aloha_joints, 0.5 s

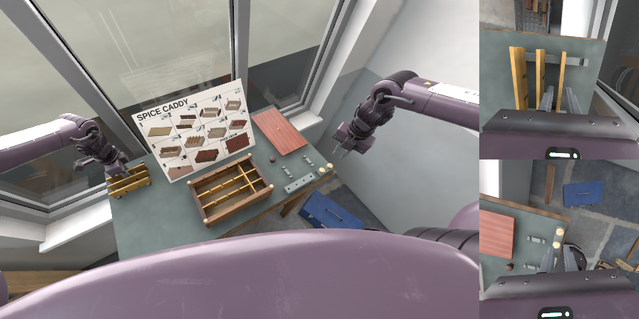R joints 105 74 -124 95 -70 3 -20, 434 -441 151, 0 0 -100, -77 -64 0, 17. L joints 84 47 -120 65 -56 10 42, 532 402 48, 0 0 -100, 94 35 0, 22. Torso joints 835. Base. Camera 124 -11 711, 52 -8 -85, -15 -99 0
[1.467, 0.826, -2.096, 1.132, -0.986, 0.174, 0.735, 0.20, 1.834, 1.291, -2.160, 1.659, -1.228, 0.046, -0.344, 0.16, 0.835, 0.000, 0.000, 0.000]

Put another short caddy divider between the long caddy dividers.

[1.467, 0.824, -2.096, 1.130, -0.987, 0.175, 0.734, 0.00, 1.834, 1.290, -2.160, 1.658, -1.228, 0.047, -0.344, 0.16, 0.835, 0.000, 0.000, 0.000]
